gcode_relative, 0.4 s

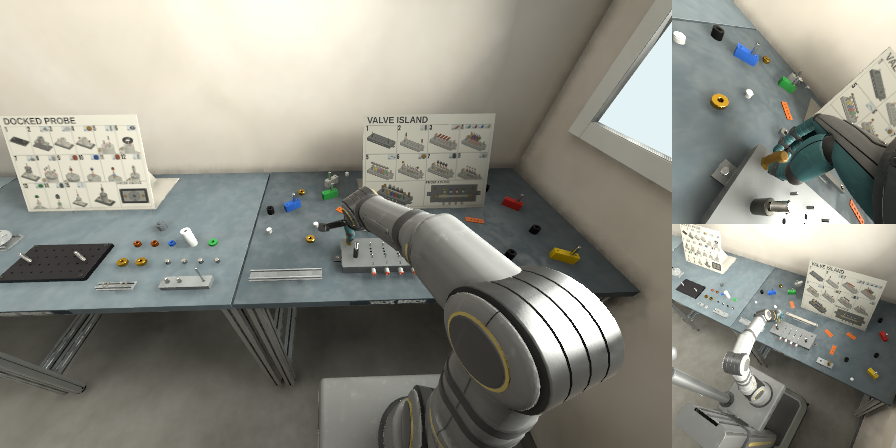R 481 103 60, -2 1 -100, 100 -5 -2, 9, tips 11 27 104, 18 50 105, 4 47 105. Base. Camera 21 155 551, 72 -2 -69, -3 -100 0

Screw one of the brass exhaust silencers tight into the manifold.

G91 G1 X1.7 Y-1.4 Z1.2 A-0.2 B0.2 C-45.9 S0.0
